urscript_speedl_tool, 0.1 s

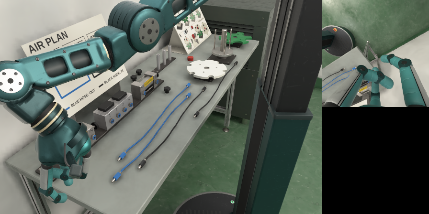R -194 444 376, -6 100 -6, -100 -6 1, 34, tips 0 29 106, 21 12 153, -21 12 153. Base. Camera 1534, -2 56 83, 100 3 0

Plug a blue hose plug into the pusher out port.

speedl(in_tool([-0.180, 0.099, 0.213, -0.58, 0.51, -0.75]), a=5)
rq_move(197)
set_thumb([0.000, 0.000, 0.000])
set_index([0.000, 0.000, 0.000])
set_middle([0.000, 0.000, 0.000])
set_base([0.000, 0.000, 0.00])
